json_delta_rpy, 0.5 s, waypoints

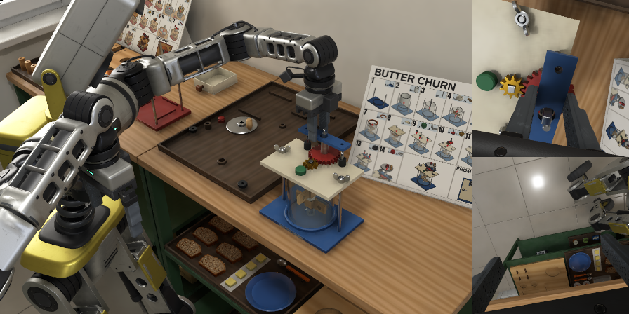R 250 -198 331, 0 0 -100, -91 41 0, 110. L 493 297 228, 0 0 -100, 43 90 0, 30. Base. Camera 756 -806 970, -33 75 -58, 93 35 -7

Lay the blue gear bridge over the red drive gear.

{"right": {"position": {"x": -0.4, "y": 0.1, "z": -0.3}}, "left": {"position": {"x": 0.0, "y": 1.1, "z": -6.9}, "rotation": {"roll": 0.1, "pitch": 0.2, "yaw": 0.4}, "grip": 0.20}}
